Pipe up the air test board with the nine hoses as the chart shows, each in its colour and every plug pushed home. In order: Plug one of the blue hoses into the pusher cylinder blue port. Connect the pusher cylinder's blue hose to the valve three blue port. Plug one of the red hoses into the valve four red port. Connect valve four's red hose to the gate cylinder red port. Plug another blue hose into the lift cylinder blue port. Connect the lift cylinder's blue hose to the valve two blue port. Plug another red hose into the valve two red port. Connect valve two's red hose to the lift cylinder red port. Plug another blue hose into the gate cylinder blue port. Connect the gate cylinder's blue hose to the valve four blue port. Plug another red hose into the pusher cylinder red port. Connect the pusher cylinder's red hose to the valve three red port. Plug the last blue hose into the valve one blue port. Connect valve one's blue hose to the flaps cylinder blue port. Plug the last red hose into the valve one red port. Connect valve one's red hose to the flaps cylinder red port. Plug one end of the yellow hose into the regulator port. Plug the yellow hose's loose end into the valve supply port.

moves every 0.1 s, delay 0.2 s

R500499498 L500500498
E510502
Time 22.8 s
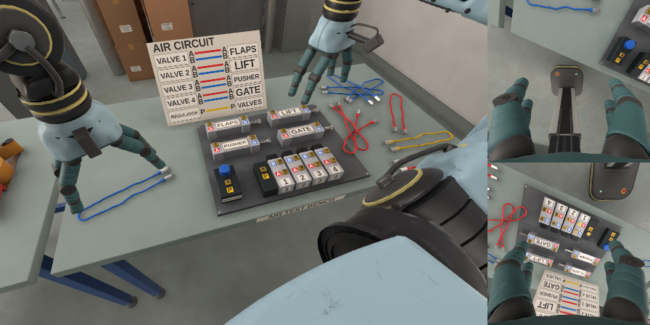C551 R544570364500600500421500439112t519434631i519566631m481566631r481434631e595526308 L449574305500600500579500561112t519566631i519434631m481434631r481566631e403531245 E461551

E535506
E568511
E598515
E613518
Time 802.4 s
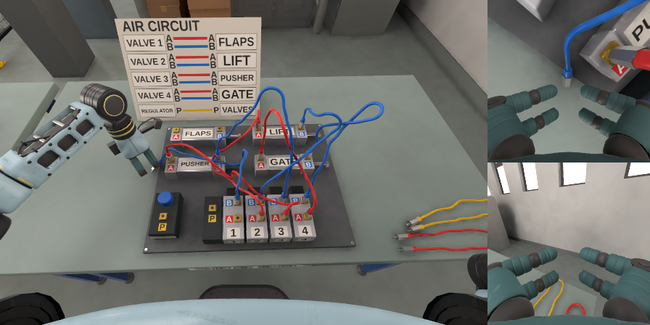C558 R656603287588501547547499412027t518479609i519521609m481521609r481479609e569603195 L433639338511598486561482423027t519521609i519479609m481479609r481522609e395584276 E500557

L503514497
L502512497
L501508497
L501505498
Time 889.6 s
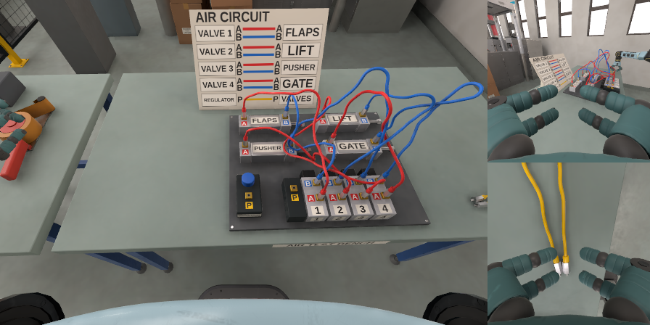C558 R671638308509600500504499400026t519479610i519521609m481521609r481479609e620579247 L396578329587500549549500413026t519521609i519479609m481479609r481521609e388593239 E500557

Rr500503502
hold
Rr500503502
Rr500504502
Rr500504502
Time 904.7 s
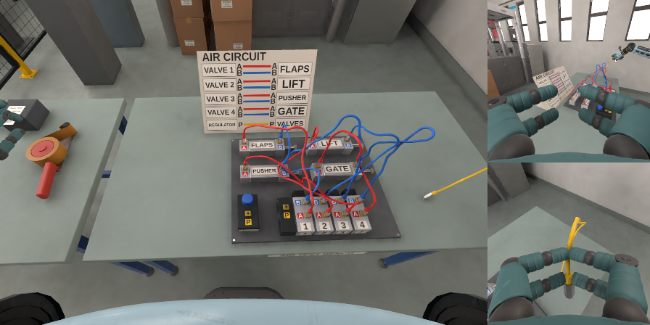C558 R662595319561558555567500426000t519493609i519507609m481510606r481489606e615583217 L396578329587500549549500413026t519521609i519479609m481479609r481521609e387593239 E500557

R486442501521479484500e486505477
R486437500522479485500e489500480
R485432500522480487500e495494484
R486429500521481490500e502487489
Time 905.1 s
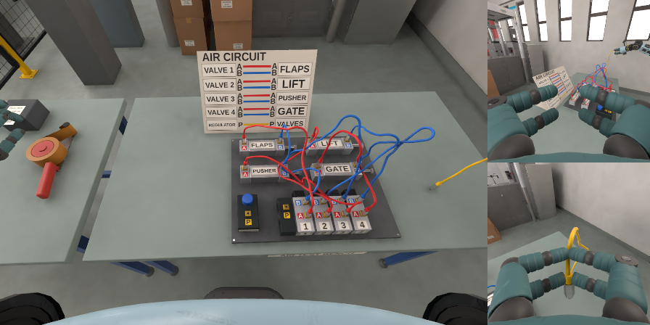C558 R657576321553532578583500444000t519493609i519507609m481510606r481489606e610585209 L396578329587500549549500413026t519521609i519479609m481479609r481521609e388592239 E500557

R487427501520483492500
R488426502517485494500e511489507
R489425502514487496500e515489515
R490425503510489497500e519485521
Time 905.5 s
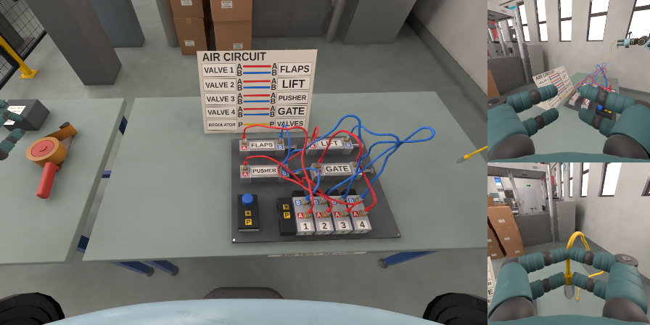C558 R651551322536507593593500463000t519493609i519507609m481510606r481489606e610581205 L396578329587500549549500413026t519521609i519479609m481479609r481521609e388593239 E500557

R490427504508490498500e521479524
R491435504506492498500
R492444503504494499500
R494456502503497499500
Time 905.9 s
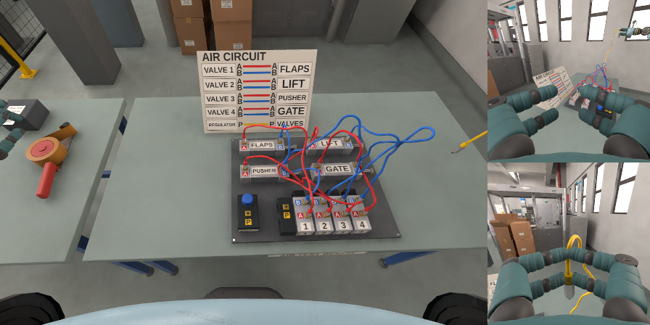C558 R647525323524495597597500476000t519493609i519507609m481510606r481489606e617576211 L396577329587500549549500413026t519521609i519479609m481479609r481521609e387593239 E500557

R496467501502498500500
R498481500
R499490499
hold
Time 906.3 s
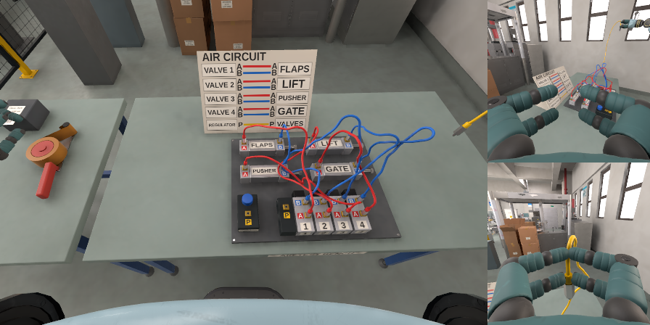C558 R645511325519492598598500481000t519493609i519507609m481510606r481489606e622570218 L396578329587500549549500413026t519521609i519479609m481479609r481521609e388593239 E500557

hold
hold
hold
hold
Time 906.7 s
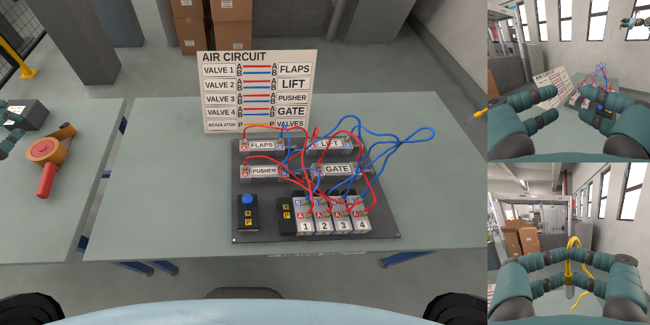C558 R645509325519492598598500481000t519493609i519507609m481510606r481489606e622569219 L396578329587500549549500413026t519521609i519479609m481479609r481521609e387593239 E500557

hold
hold
hold
hold
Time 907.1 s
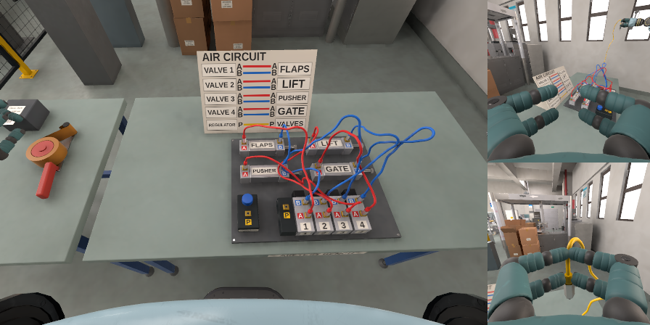C558 R645509325519492598598500481000t519493609i519507609m481510606r481489606e622569219 L396578329587500549549500413026t519521609i519479609m481479609r481521609e387593239 E500557

hold
hold
hold
hold
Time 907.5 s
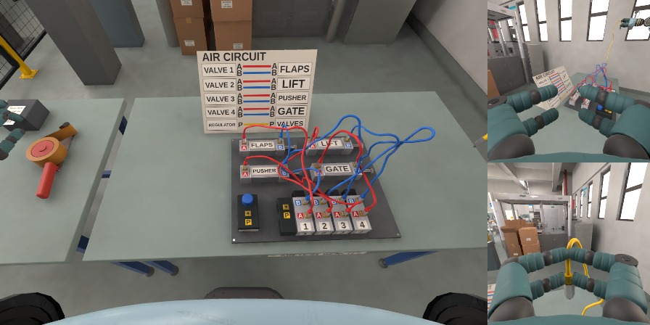C558 R645509325519492598598500481000t519493609i519507609m481510606r481489606e622569219 L396578329587500549549500413026t519521609i519479609m481479609r481521609e387593239 E500557

hold
hold
hold
hold
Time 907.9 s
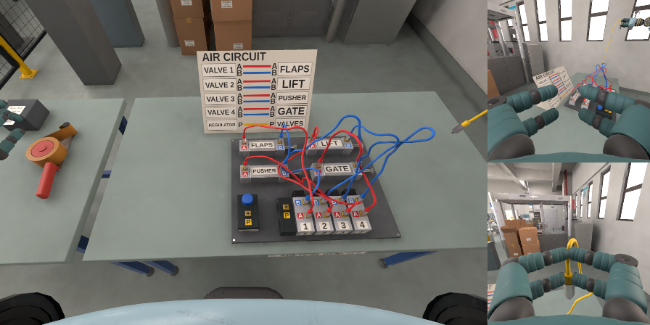C558 R645509325519492598598500481000t519493609i519507609m481510606r481489606e622569219 L396578329587500549549500413026t519521609i519479609m481479609r481521609e387593239 E500557

hold
hold
hold
hold
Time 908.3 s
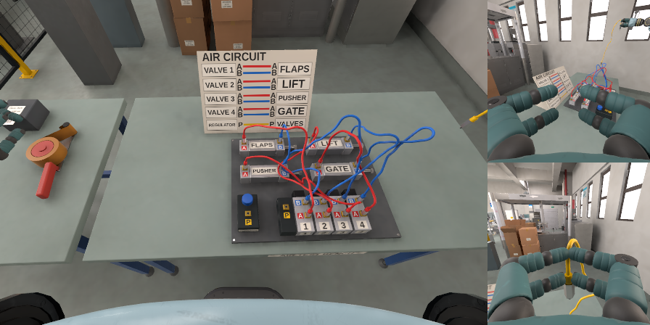C558 R645509325519492598598500481000t519493609i519507609m481510606r481489606e622569219 L396578329587500549549500413026t519521609i519479609m481479609r481521609e387593239 E500557

hold
hold
hold
hold
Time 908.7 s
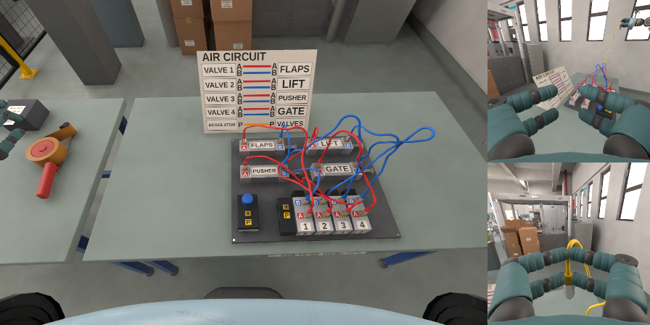C558 R645509325519492598598500481000t519493609i519507609m481510606r481489606e622569219 L396578329587500549549500413026t519521609i519479609m481479609r481521609e387593239 E500557

hold
hold
hold
hold
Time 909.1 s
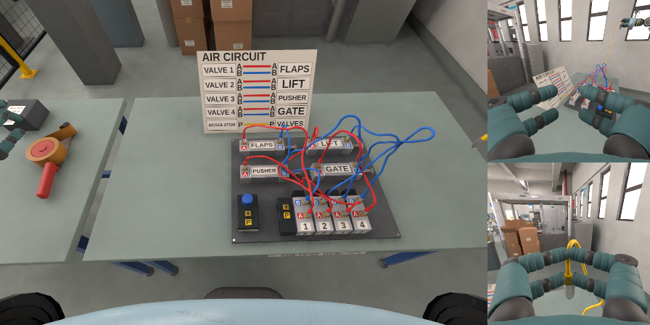C558 R645509325519492598598500481000t519493609i519507609m481510606r481489606e622569219 L396578329587500549549500413026t519521609i519479609m481479609r481521609e387593239 E500557

hold
hold
hold
hold
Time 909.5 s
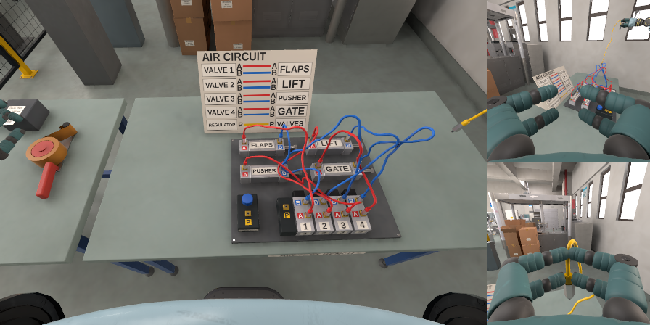C558 R645509325519492598598500481000t519493609i519507609m481510606r481489606e622569219 L396578329587500549549500413026t519521609i519479609m481479609r481521609e387593239 E500557

hold
hold
hold
hold
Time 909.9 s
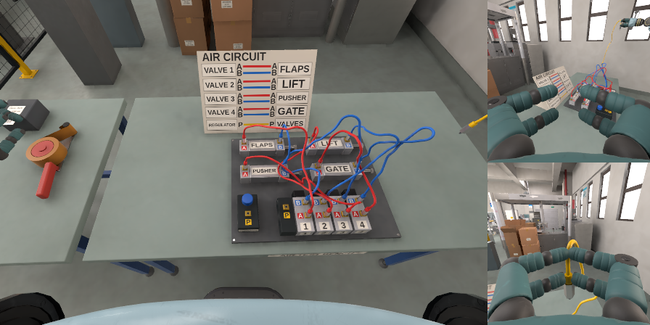C558 R645509325519492598598500481000t519493609i519507609m481510606r481489606e622569219 L396578329587500549549500413026t519521609i519479609m481479609r481521609e387593239 E500557

hold
hold
hold
hold
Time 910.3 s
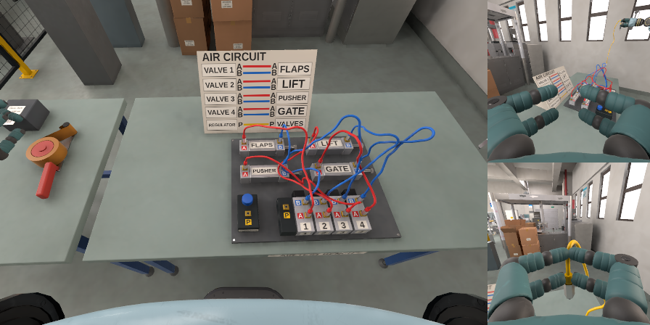C558 R645509325519492598598500481000t519493609i519507609m481510606r481489606e622569219 L396578329587500549549500413026t519521609i519479609m481479609r481521609e387593239 E500557

Re500505506
Re499514515
R500499498e498520523
Re497521527
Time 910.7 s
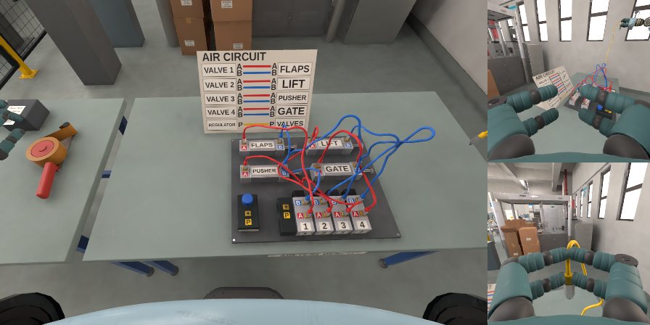C558 R645509325519492598598500481000t519493609i519507609m481510606r481489606e622569220 L396578329587500549549500413026t519521609i519479609m481479609r481521609e387592239 E500557

Re496521530
Re494520532
R500499498e493519535
Re491518537
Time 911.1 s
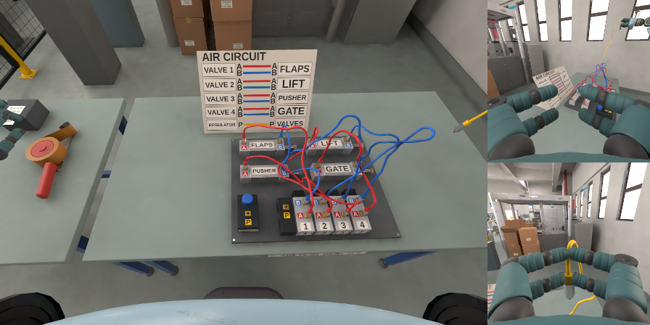C558 R645510325519492598598500481000t519493609i519507609m481510606r481489606e621576228 L396577329587500549549500413026t519521609i519479609m481479609r481521609e387592239 E500557

R500499498e490515539
Re487514542
Re485512544
Re483509547
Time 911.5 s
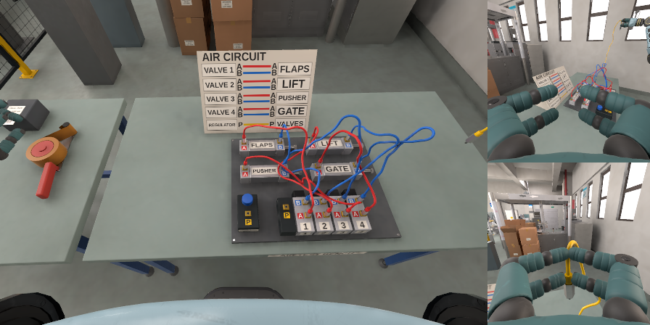C558 R645510325519492598598500481000t519493609i519507609m481510606r481489606e619582241 L396578329587500549549500413026t519521609i519479609m481479609r481521609e387593238 E500557

R500499498e481506548
R500499498500501500500e478502549
Re476498550
R499497499e477493546
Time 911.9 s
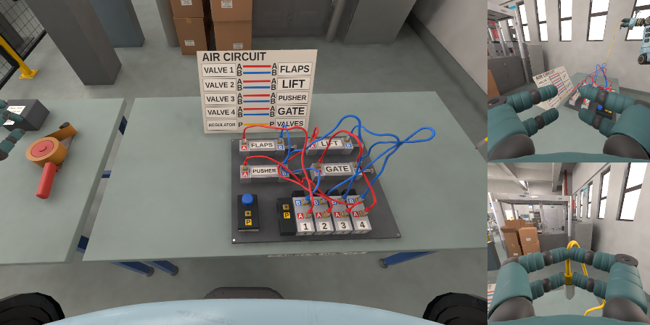C558 R645510324519492598598500481000t519493609i519507609m481510606r481489606e613586256 L396578329587500549549500413026t519521609i519479609m481479609r481521609e388593238 E500557

R498492500501500500500e486490531
R497486500501499499500
R496480500502499499500
R495475500502498500500
